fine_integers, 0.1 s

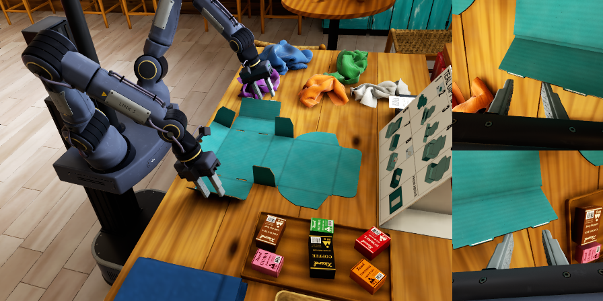R 492 -258 79, 38 -1 -93, 93 -4 38, 41. L 490 272 77, 37 1 -93, -93 -5 -37, 40. Base. Camera 842 -902 808, -33 71 -63, 93 35 -9
49208,-25781,7945,20530,19649,3947,4099,49049,27183,7667,-20626,19567,-3895,4028,0,0,0

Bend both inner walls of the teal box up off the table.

49128,-25480,8083,20639,19663,4040,4171,49023,26865,7869,-20717,19571,-4010,4050,-15,6,6
